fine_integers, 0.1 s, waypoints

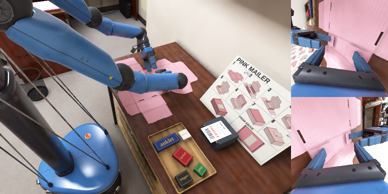R 588 -20 57, 1 76 -64, 1 64 76, 89. L 592 90 57, -1 -77 -64, 2 64 -77, 89. Base. Camera 171 -642 764, 30 58 -76, 90 -44 3
58809,-2012,5665,236,28420,13208,8899,59213,9011,5748,-294,-28432,13282,8933,0,0,0

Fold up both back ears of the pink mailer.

58700,-6146,8752,262,28446,13213,9000,59089,13348,8952,-246,-28365,13276,9000,1,4,2
